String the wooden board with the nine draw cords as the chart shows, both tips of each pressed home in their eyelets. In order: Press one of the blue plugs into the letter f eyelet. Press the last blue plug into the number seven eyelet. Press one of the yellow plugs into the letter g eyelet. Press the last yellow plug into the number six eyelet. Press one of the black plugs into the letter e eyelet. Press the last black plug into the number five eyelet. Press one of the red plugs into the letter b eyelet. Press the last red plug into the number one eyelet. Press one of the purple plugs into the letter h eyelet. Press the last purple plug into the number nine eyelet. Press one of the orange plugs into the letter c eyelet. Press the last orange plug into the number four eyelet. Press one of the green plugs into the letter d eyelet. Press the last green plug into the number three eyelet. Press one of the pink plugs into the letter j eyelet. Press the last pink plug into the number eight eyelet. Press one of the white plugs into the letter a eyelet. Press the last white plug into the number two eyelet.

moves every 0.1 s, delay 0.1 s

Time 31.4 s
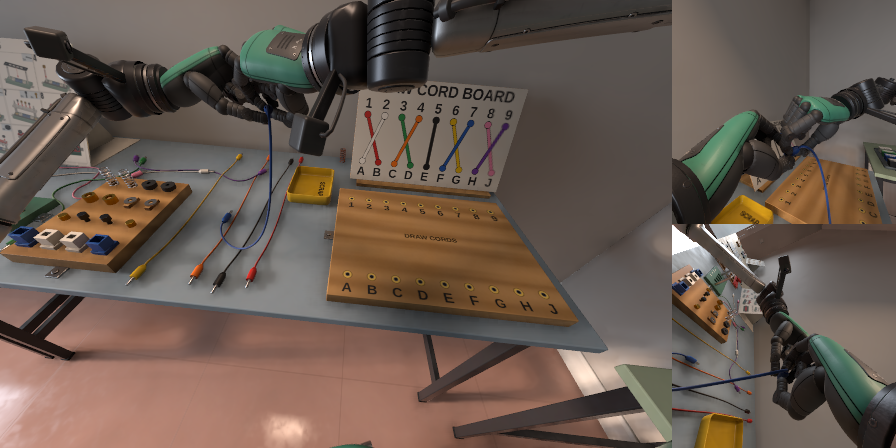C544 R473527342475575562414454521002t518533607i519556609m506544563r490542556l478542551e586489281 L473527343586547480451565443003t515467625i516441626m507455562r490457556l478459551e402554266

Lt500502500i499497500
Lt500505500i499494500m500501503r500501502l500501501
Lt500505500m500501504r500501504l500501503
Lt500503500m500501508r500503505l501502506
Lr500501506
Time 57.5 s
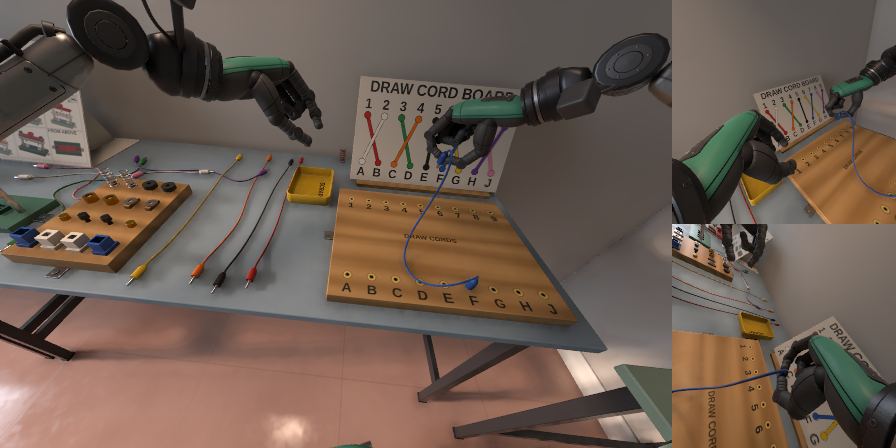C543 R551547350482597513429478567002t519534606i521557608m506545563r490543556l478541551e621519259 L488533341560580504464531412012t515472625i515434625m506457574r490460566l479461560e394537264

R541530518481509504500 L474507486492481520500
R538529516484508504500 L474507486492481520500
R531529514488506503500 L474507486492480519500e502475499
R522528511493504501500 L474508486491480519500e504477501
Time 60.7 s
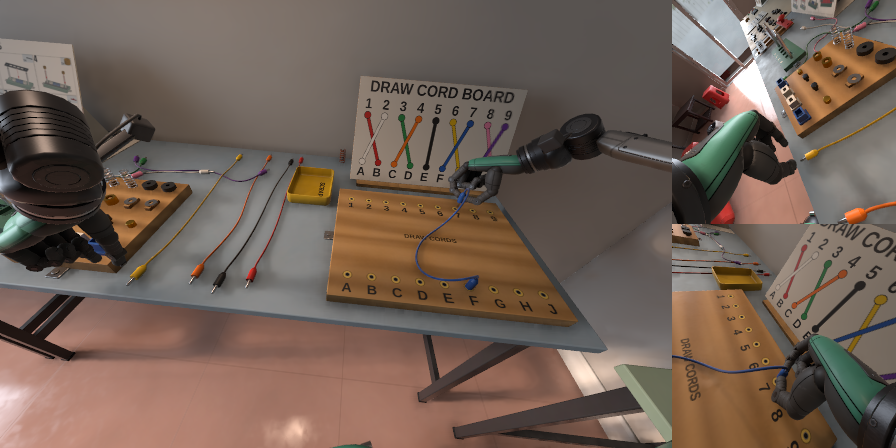C544 R576576361472595483443498582002t520534607i518556608m506545563r490543556l478541551e616520268 L414571305500600500600500490012t515472625i515434625m506457574r490460566l479461560e381512241

R500505500
R500505500501500500500
R500504500
R500503499
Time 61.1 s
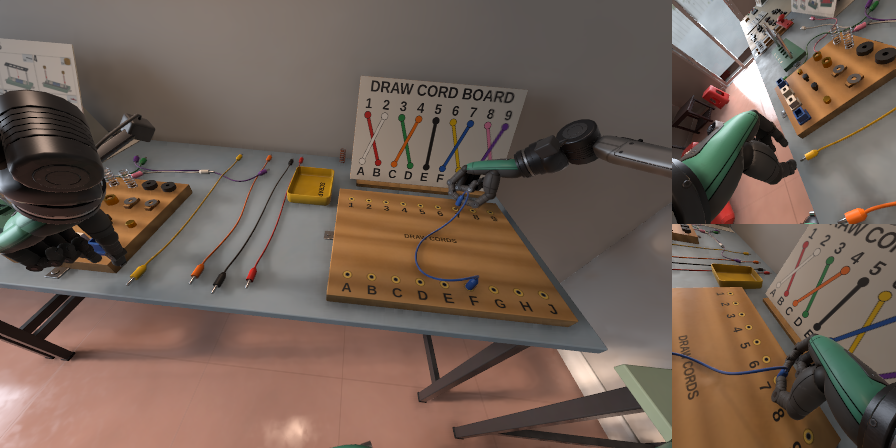C544 R576578361472595484443497582002t520534607i519556608m506545563r490543556l478541551e616520268 L414571305500600500600500490012t515472625i515434625m506457574r490460566l479461560e381512241

hold
hold
hold
R501503499t500516491i503485490
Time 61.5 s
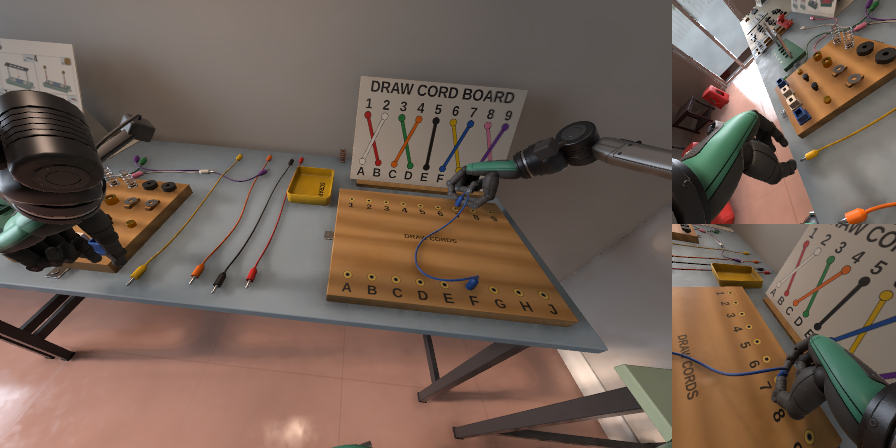C544 R576579361472595484443497582002t520534607i519556608m506545563r490543556l478541551e616521268 L414571305500600500600500490012t515472625i515434625m506457574r490460566l479461560e381512241

R501504499t500519488i504482487
R501507499t500521488i504480487
R501509499
R501510499t501521487i504480486
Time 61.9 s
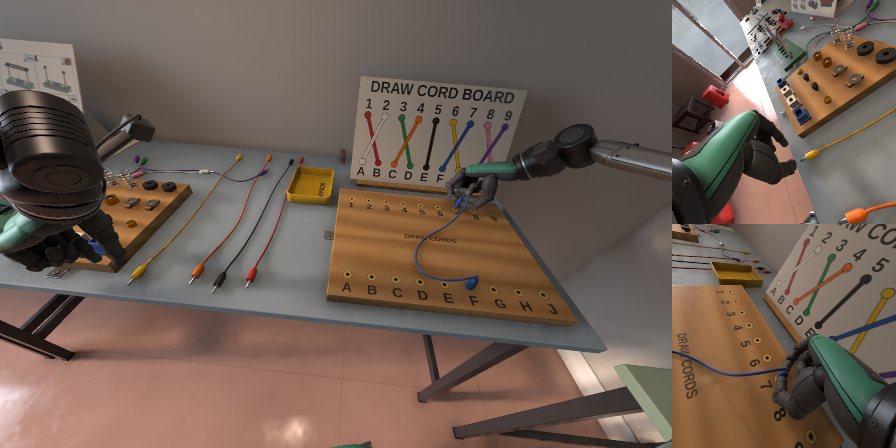C543 R576580361472595484443497582002t519534607i519557608m506545563r490543556l478541551e616521269 L414571305500600500600500490012t515472625i515434625m506457574r490460566l479461560e381512241

R501511499
R501512499
hold
hold
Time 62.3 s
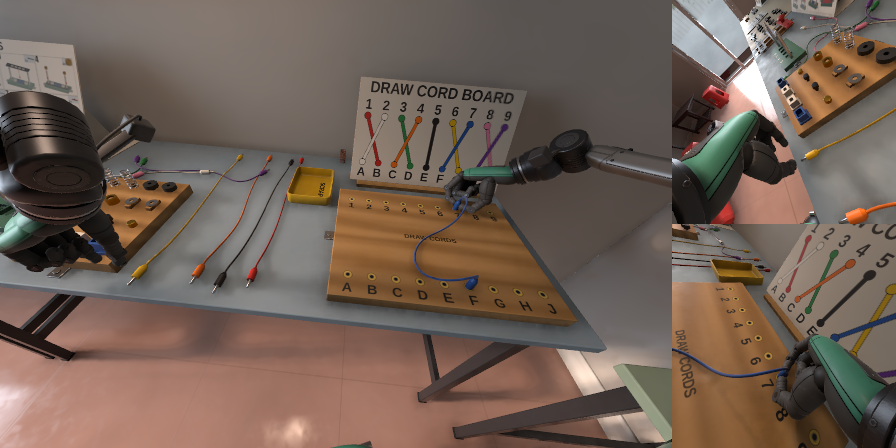C543 R576582361472595485443496582002t519534606i519557608m506545563r490543556l478541551e616521269 L414571305500600500600500490012t515472625i515434625m506457574r490460566l479461560e381512241

R502507500
hold
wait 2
R502506500t500511494i502489494 L501506503
R501505500t499500500i500499500 L501514506
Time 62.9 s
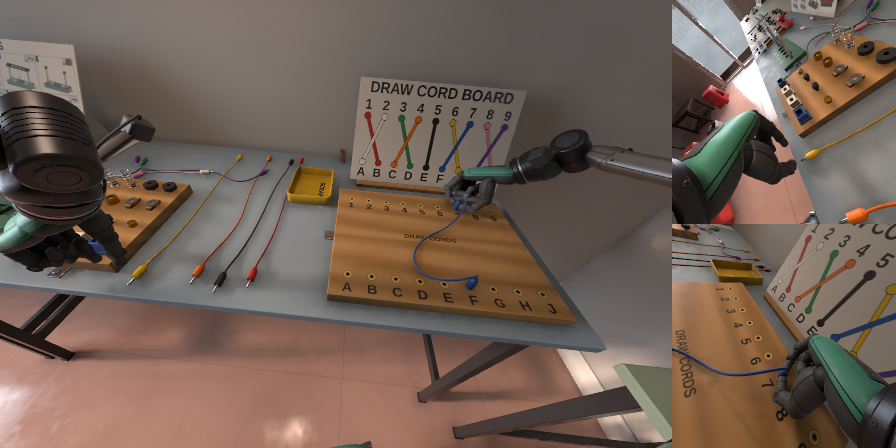C543 R576582361472595485443496582002t519534606i519557608m506545563r490543556l478541551e616521269 L414571305500600500600500490012t515472625i515434625m506457574r490460566l479461560e381512241

R501503500t500499500i500501500 L502523508
R501501500t499498500i499502500 L502527508500501500500
Rt500497501i499502500 L501524505
R500498500t500496501i499502500 L500518502
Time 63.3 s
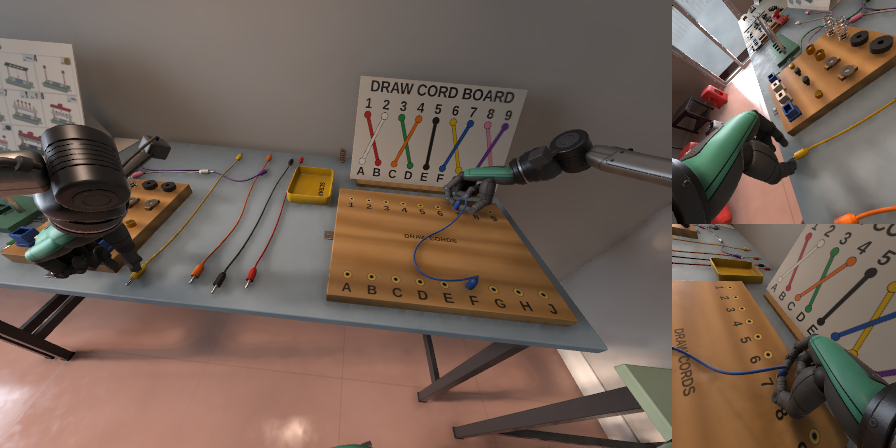C544 R576582361473595484443497582004t519533606i519558608m506545563r490543556l478541551e616521269 L414580307500600500599500490012t515472625i515434625m506457574r490460566l479461560e382515244

R502495500t499493500i499508500m500499504r500499502l500500502 L500512500500500500500e502501504
R504493502t499496500m500498507r500498506l500499503 L500508500
R508489505t498499499m500498507r500499505l501498506
R510484507i499502500m500500506
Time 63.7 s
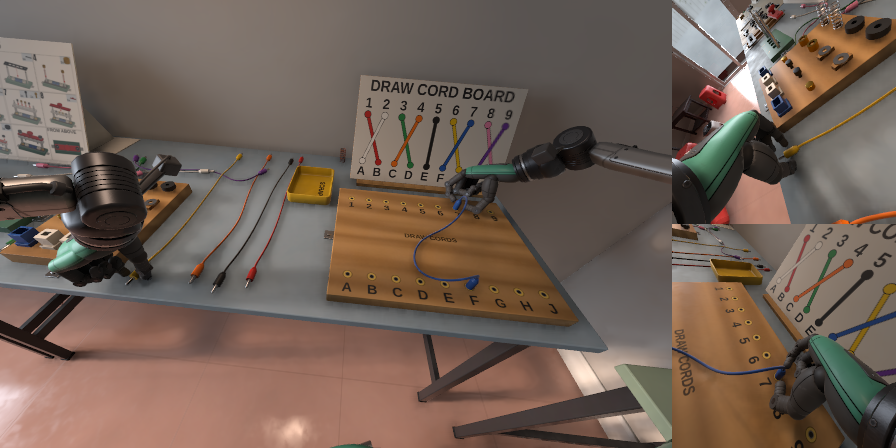C544 R577581361472595484443497582014t519526607i518565608m506544567r490541559l478541553e616521269 L414585308500600500599500489012t515473625i515434625m506457574r490460566l479461560e383516246

R511480508m500500504r500500502l500500503
R511478508m500500503r500500502l500500502
R508482507r500500502l500500502 Lt500499500
R505488505r500500502
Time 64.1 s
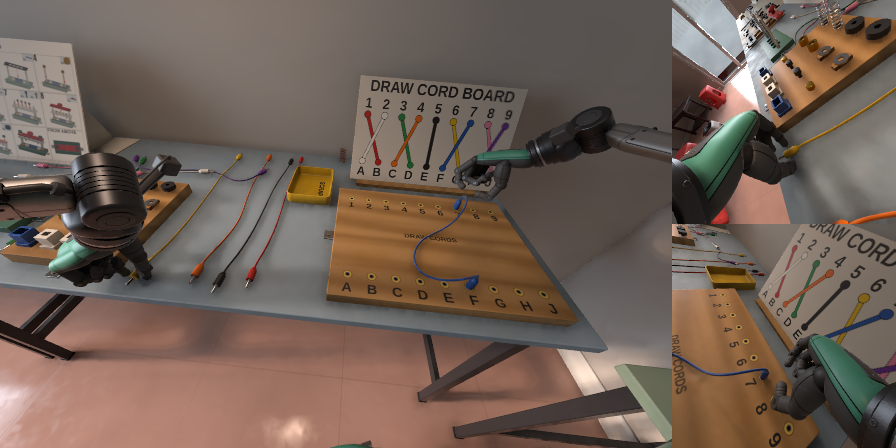C544 R582573364472595484443497582013t517527606i517567608m506543573r490541563l478540558e614519271 L414585308500600500599500489012t515472625i515434625m506457574r490460566l479461560e382516246

R503494502 Lt500499499
Rr500499501
Rr500499501
Lt500498500i500503500
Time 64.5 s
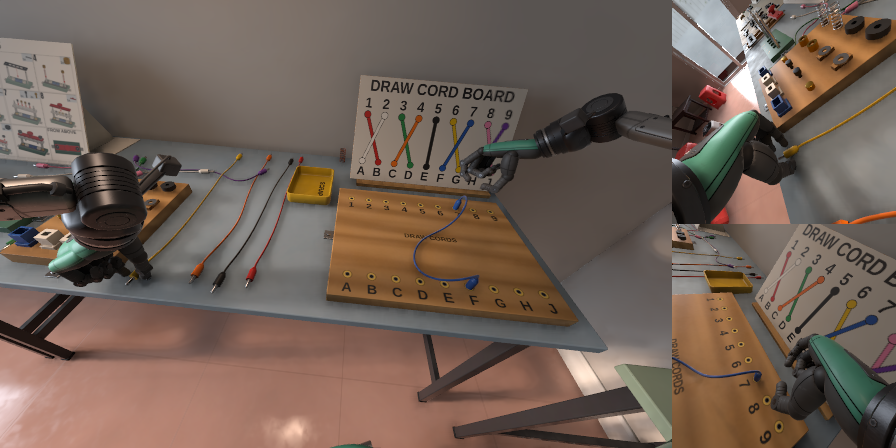C544 R583569366472595484443497582013t517527606i517567608m506543574r490540565l478539559e613518272 L414585308500600500599500489011t515471624i515434625m506457574r490460566l479461560e382516246

Rr500500501 Lt500497501i500505500
hold
Lt500496500i501506500
Lt500495500i501506500
Lt500495500i501507500
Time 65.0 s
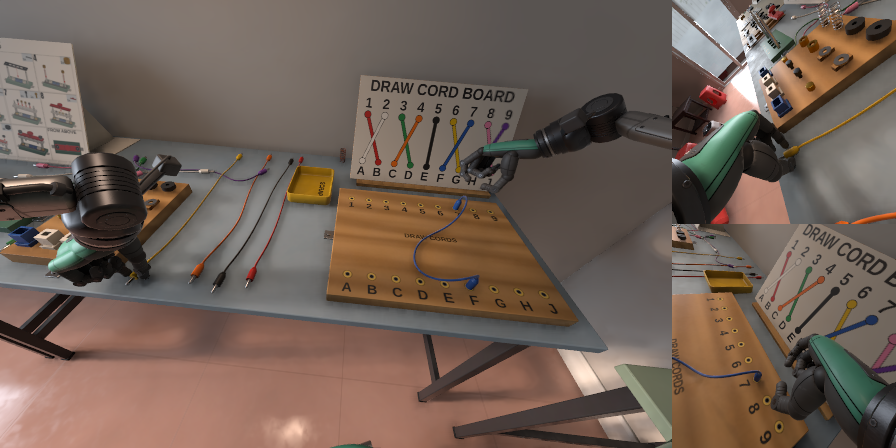C544 R583569366472595484443497582013t517527606i517567608m506543574r490540566l478539559e613518272 L414585308500600500599500489006t515468625i515438626m506457574r490460566l479461560e382516246

Lt500496500i501508499
Lt500498499i501505498
Lt500494498i501509497m500500499r500500499l500500499
Lt501489496i502512496m500500497r500500497l500500497
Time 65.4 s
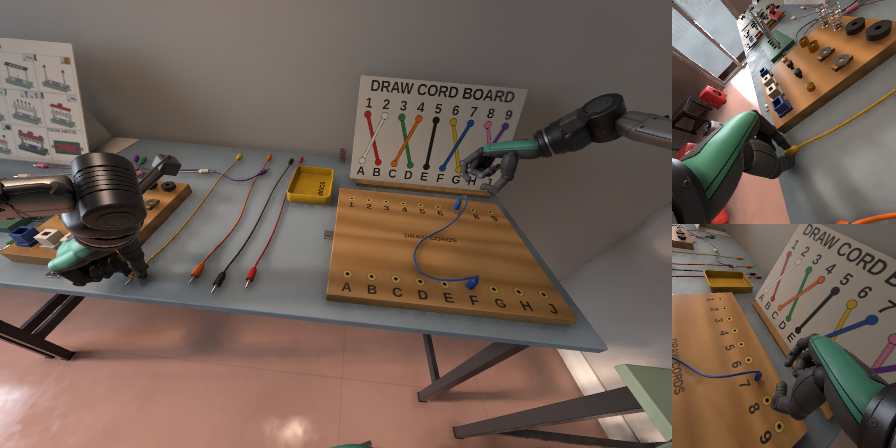C544 R583569366472595484443497582013t517527606i517567608m506543574r490540566l478539559e613518272 L414585308500600500599500489001t515466625i516441626m506457574r490460566l479461560e382516246

Lt501487496i502512496l501500497
Li502513496m500500497r500500497
Lm500500497r500500497l501499497
Lm500500497r500500497
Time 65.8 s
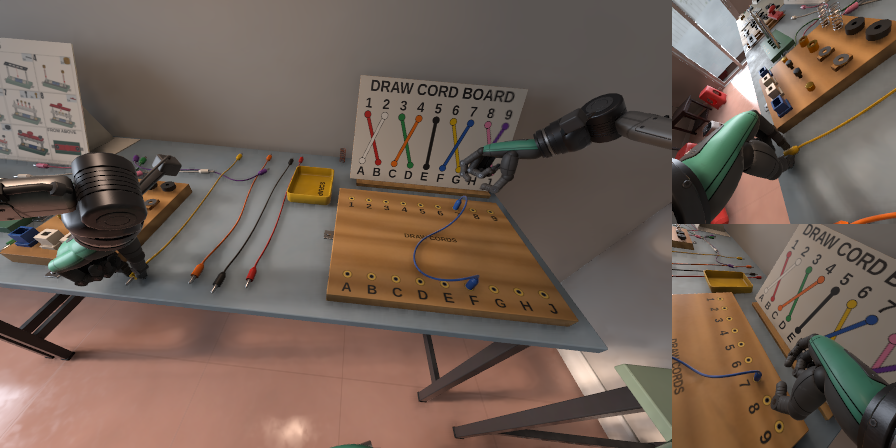C544 R583569366472595484443497582013t517527606i517567608m506543574r490540566l478539559e613518272 L414585308500600500599500489000t515465624i516442626m506456571r490460563l479461557e382516246

Lm500500497r500500497l500500498
R499499500 Lm500500497r500500497l500500498
R494497498501499500500 L500499499
R486493495503498499500 L500494499m500500497r500499498l500499498
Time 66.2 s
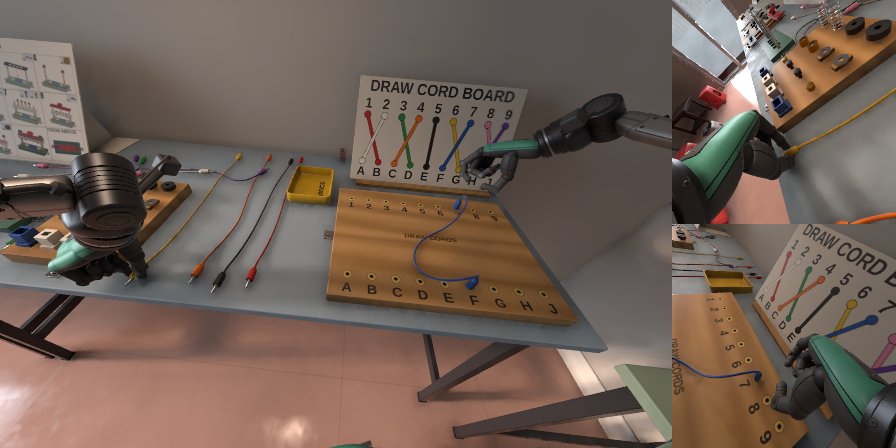C544 R583569366472595484443497582013t517527606i517567608m506543574r490540566l478539559e613518272 L414585308500600500599500489000t515465624i516442626m506456567r490460559l479460554e382516246

R476487491506496499500 L500486502501501499500
R467482487508494499500 L501478505502504499500
R459479484509493498500 L501471511504508498500t502487496i502512496m500499498r499499499l500499499
R455477483510493498500 L501466517507512496500e496490486
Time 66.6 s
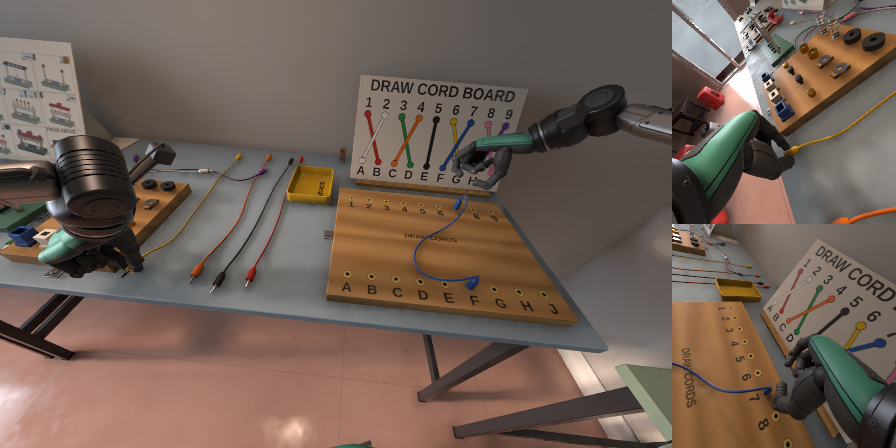C544 R573564362475596490438492578013t517527606i517567608m506543574r490540566l478539559e616518267 L414580309501600501599499487000t515465624i516443626m506456564r490459557l479460552e382514244

R454476483511493498500 L500463524509517494500
R453476482511492498500 L501460529511520494500r500498499
R453477482511492498500 L501460531512521493500
R454477483511492498500 L501460532512522493500
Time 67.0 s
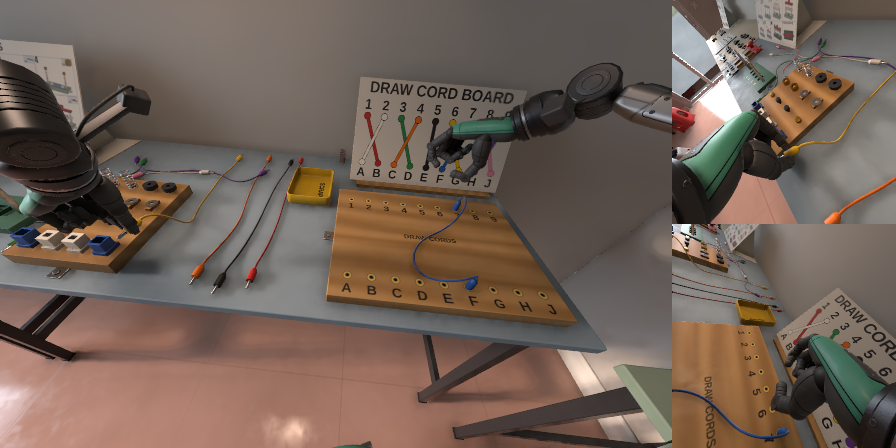C543 R553555355479598504429482569013t517527606i517567608m506543574r490540566l478539559e618517263 L415565320510599512593495463001t515465624i516443626m506455563r490458556l478459551e380512238

R454477483511492498500 L501460532512522493500
R454476483511492498500 L501460532513521493500e498498492
R454476482511493498500 L501460531513521493500
R454477482511493498500 L501459529513522493500
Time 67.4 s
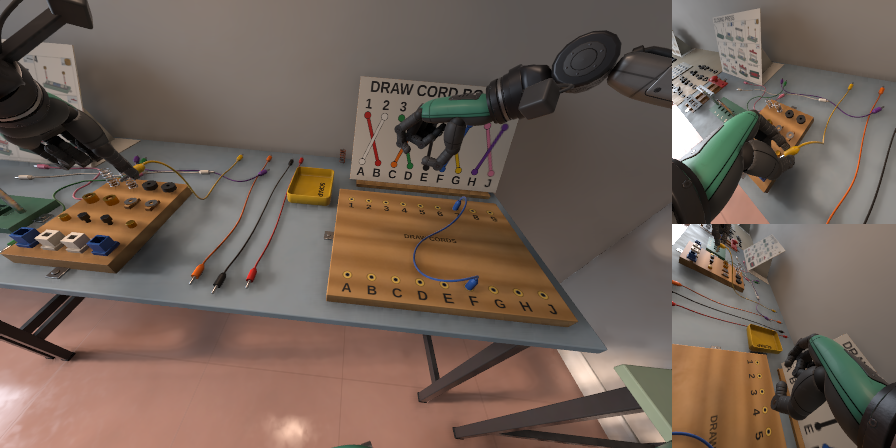C544 R533544348481597518421475556013t517527606i517567608m506543574r490540566l478539559e616512264 L416547334526594523576495435001t515465624i516443626m506455563r490457556l478459551e378512234

R454476483511492498500 L500458525512522492500
R454477483511492498500 L499457520512521492500
R454476483511492498500 L499455514512520493500
R454477482511492498500 L499454510512520493500
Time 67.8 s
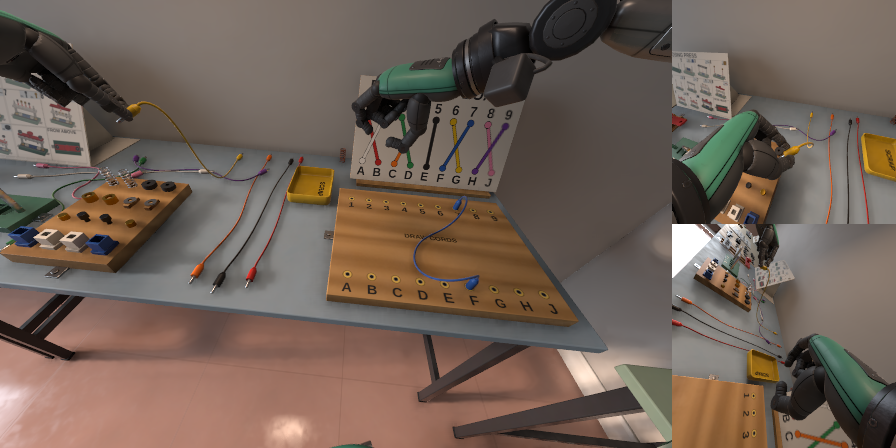C544 R513534341482593532415470542013t517527606i517567608m506543574r490540566l478539559e611501266 L417528346544585527551501414001t515465624i516443626m506455563r490457556l478459551e378512234

R454476482511492499500e478475507 L498457505512521493500e501500504
R454477482511492499500 L497464498512521493500
R455477483511492498500 L495477487512521493500
R455477483511493498500 L492491475511521492500
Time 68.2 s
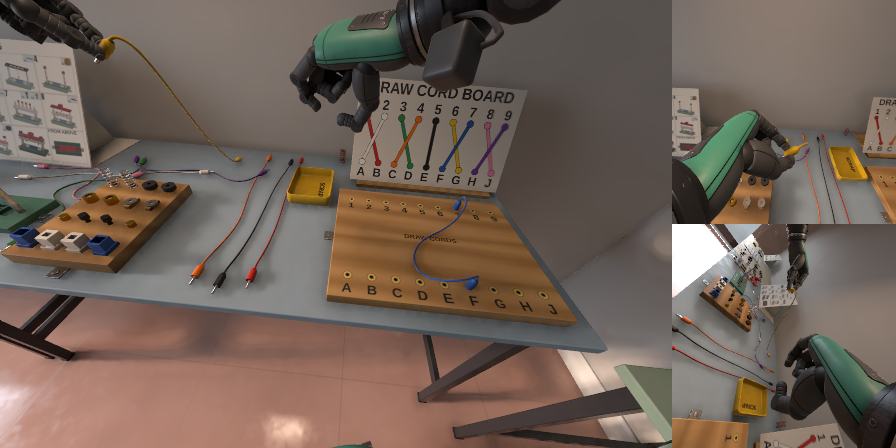C543 R493524333481588544409467526013t517527606i517567608m506543574r490540566l478539559e600489269 L417510348561576525522514404001t515465624i516443626m506455563r490457556l478459551e379513236

R459479484510493498500e473480502 L489503463511521492500
R465482486509494499500e479490507 L488512454512522493500
R476488490506496500500e487497509 L489517452512523493500
R486492495504497500500e492499506 L491516453511522493500
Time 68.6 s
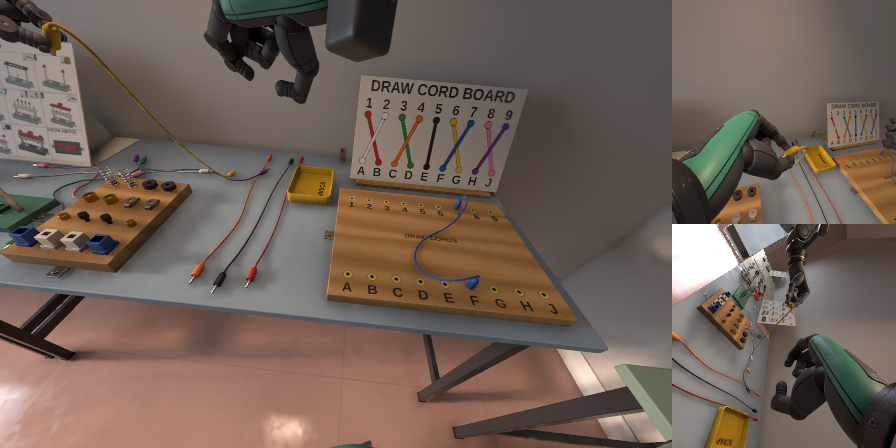C544 R476515327479581555406467512013t517527606i517567608m506543574r490540566l478539559e589480271 L413509333575565516494530405001t515465624i516443626m506455563r490457556l478459551e374522227

R495497498e497501503 L493513463508517494500
R499499499 L494510474506513496500
L496508479505511497500
L497508480504510497500
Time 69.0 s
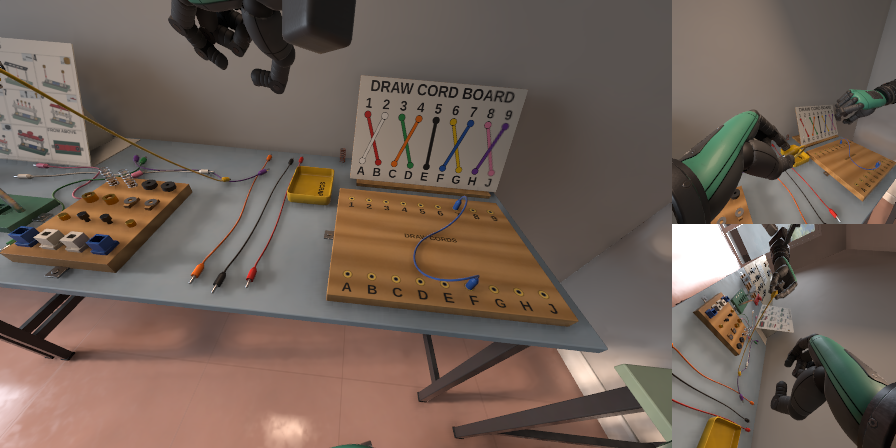C544 R472513325477579557406467508013t517527606i517567608m506543574r490540566l478539559e586480273 L410514317582556505475545414001t515465624i516443626m506455563r490457556l478459551e372528217

L497508480503510497500e500509495
L497507481503510498500e501514499
L497506483503509498500e501517499
L496505483504508497500e501517499
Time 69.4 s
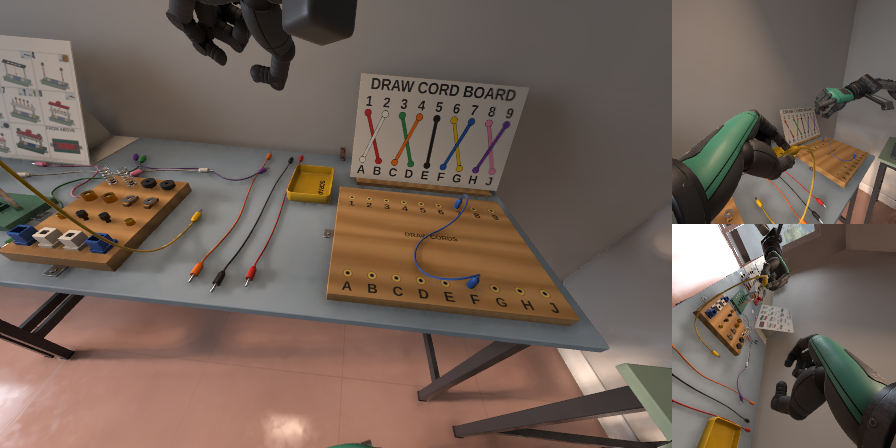C544 R472513325477579557406467508013t517527606i517567608m506543574r490540566l478539559e586480272 L409516308585553497465551421001t515465624i516443626m506455563r490457556l478459551e372531214

L496507484504507497500e501518500
L496506484504508498500e501516502
L496506482504509498500e502518500
L495508476505511496500e503523501
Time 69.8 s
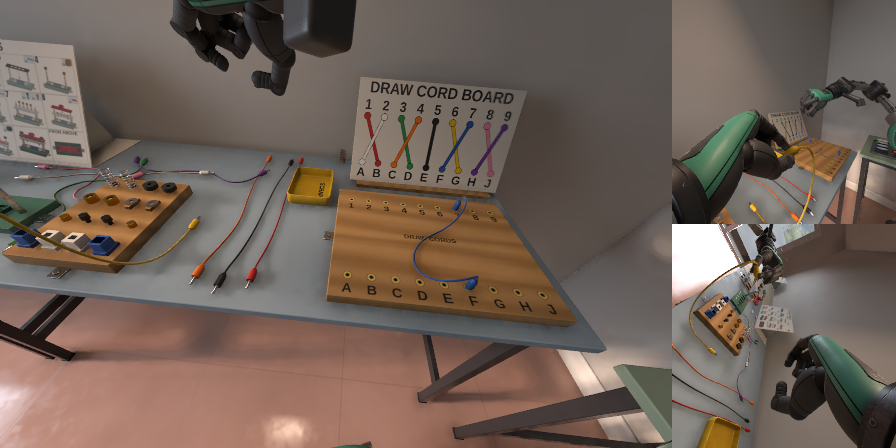C543 R472513326477579557406467508013t517527606i517567608m506543574r490540566l478539559e586480273 L407520301586551490458557429001t515465624i516443626m506455563r490457556l478459551e372538214

L495509474506513496500e504524503
L501507485505510497500e504520508
L511505500503506498500e505520514
L522503514e509524524
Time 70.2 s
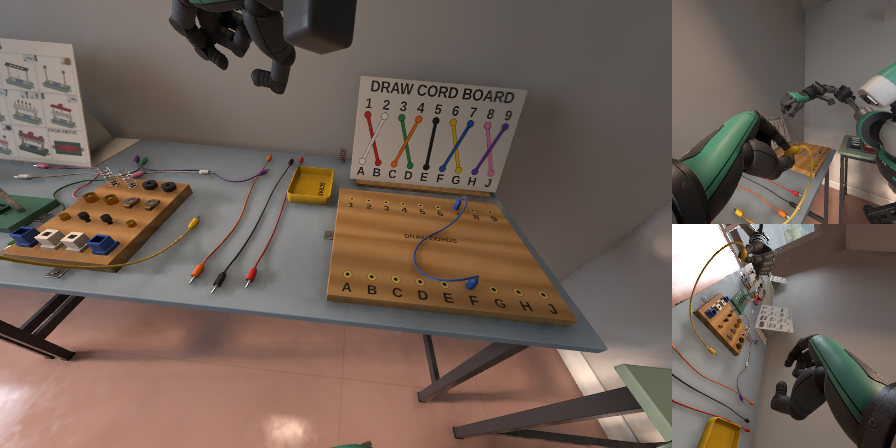C543 R472513326477579557406467508013t517527606i517567608m506543574r490540566l478539559e586480273 L406523292586547481452565441001t515465624i516443626m506455563r490457556l478459551e373547215

L529501525e513527533
L535501531e518527540
L538502534e519521539
L539501534
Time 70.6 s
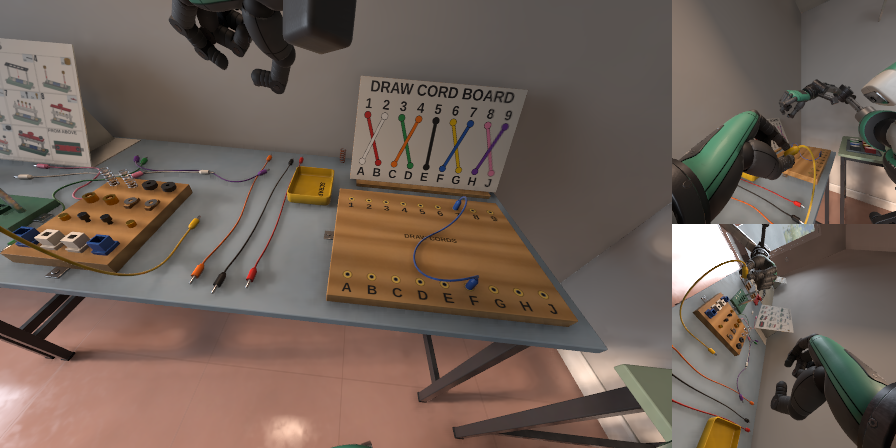C544 R472513326477579557406467509013t517527606i517567608m506543574r490540566l478539559e586480273 L417524301586547479451566443001t515465624i516443626m506455563r490457556l478459551e379558228

R500501500 L539502534
R500502502e500504505 L539502534
R499504506e500507508 L539502535
R499508512e498507509 L539502535
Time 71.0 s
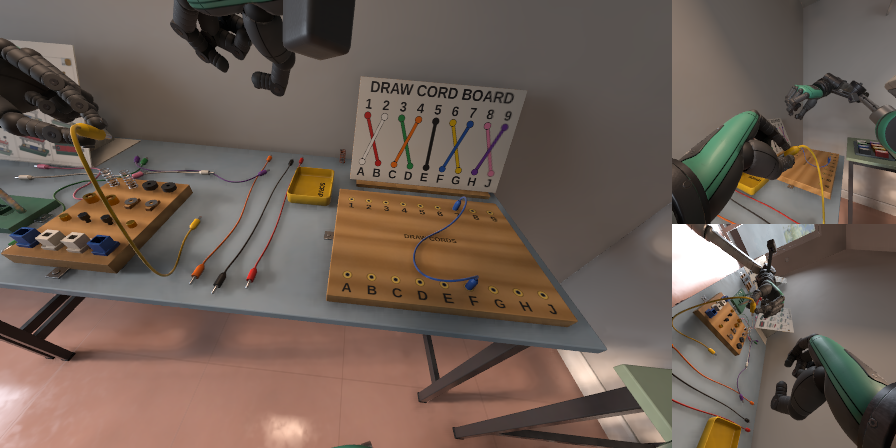C543 R471514326477579557406467508013t517527606i517567608m506543574r490540566l478539559e586481274 L434525316586547479450565443001t515465624i516443626m506455563r490457556l478459551e386562243

R498512516e497510513 L538503536
R497514519e496513517 L538502535
R497514519e495512515 L538502534
R498512516e496509511 L535502531
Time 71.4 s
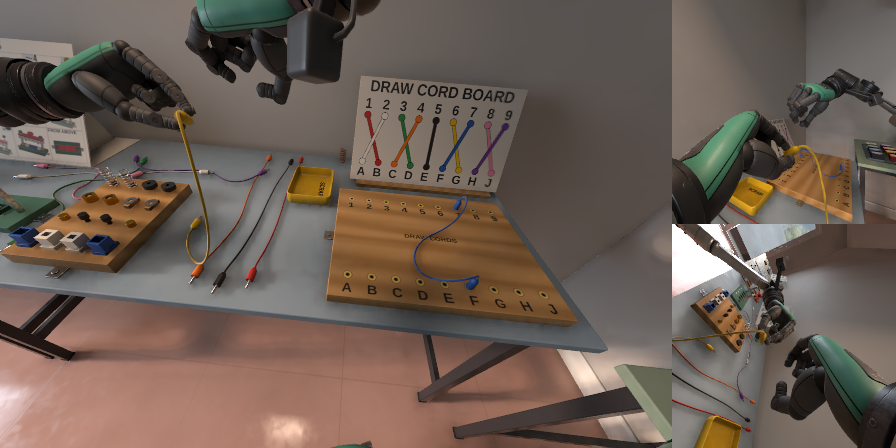C544 R470518332477579557406467508013t517527606i517567608m506543574r490540566l478539559e585485279 L451526331586547479450565443001t515465624i516443626m506455563r490457556l478459551e395560256

R499508510e498508509 L530502526
R499503505e500507507 L521501519
Re500506505 L513501512500499500500
hold
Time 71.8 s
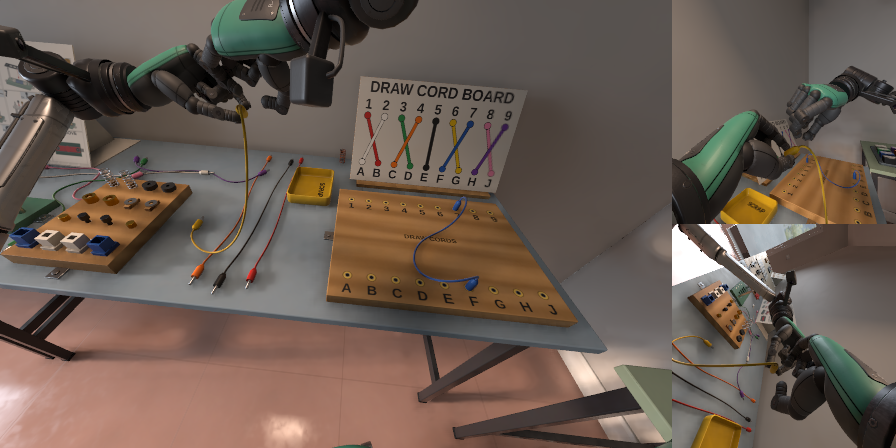C543 R470522338477579557406467508013t517527606i517567608m506543574r490540566l478539559e584489283 L464527342586547479450565443001t515465624i516443626m506455563r490457556l478459551e404558266

L501500501
hold
hold
hold
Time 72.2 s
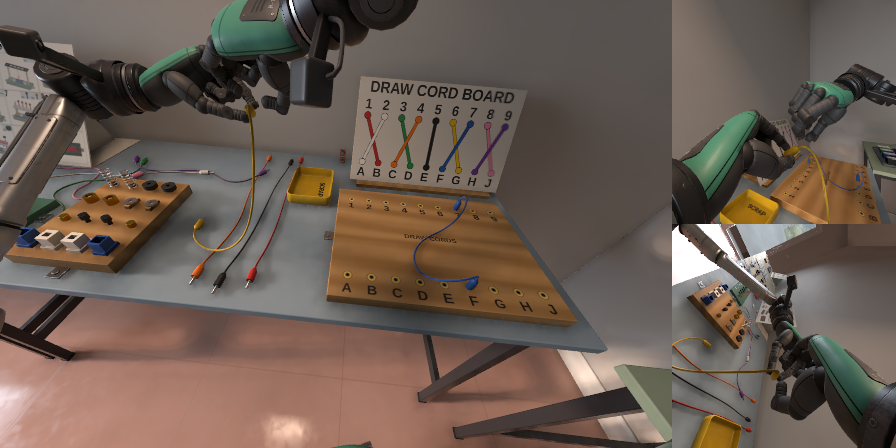C543 R470522338477579557406467508013t517527606i517567608m506543574r490540566l478539559e584489284 L465527344586547479451565443001t515465624i516443626m506455563r490457556l478459551e405557267

hold
hold
hold
hold
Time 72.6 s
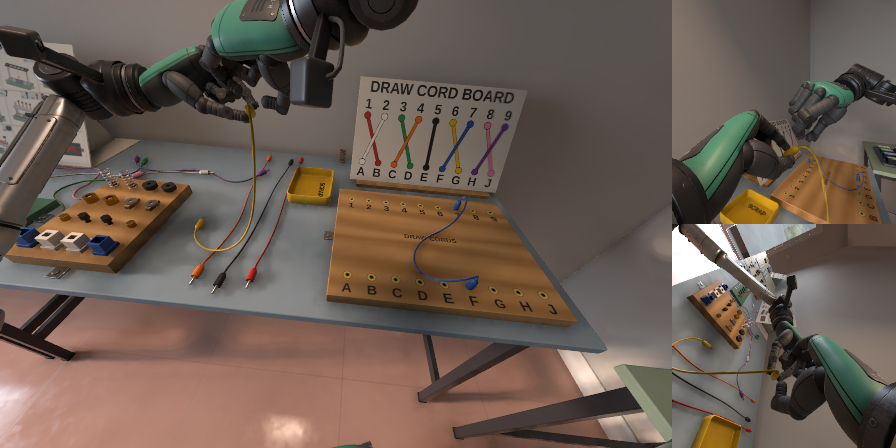C543 R470522338477579557406467508013t517527606i517567608m506543574r490540566l478539559e584489284 L465527344586547479451565443001t515465624i516443626m506455563r490457556l478459551e405557267

hold
hold
hold
hold
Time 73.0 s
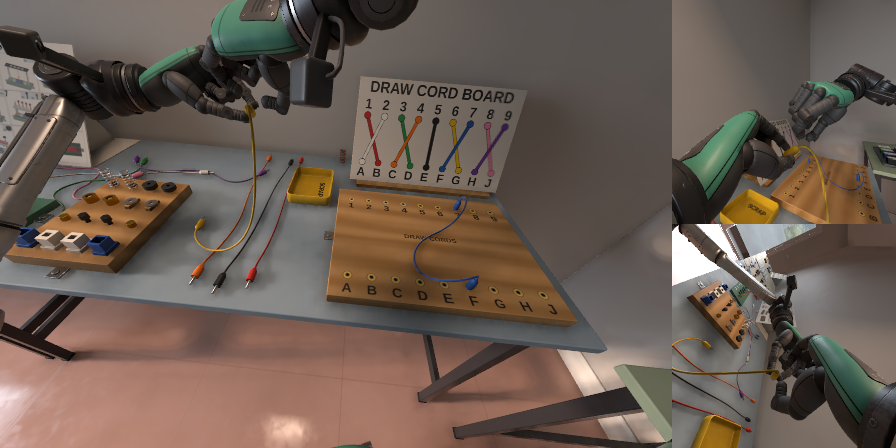C543 R470522338477579557406467508013t517527606i517567608m506543574r490540566l478539559e584489284 L465527344586547480451565443001t515465624i516443626m506455563r490457556l478459551e405557267

hold
hold
hold
hold
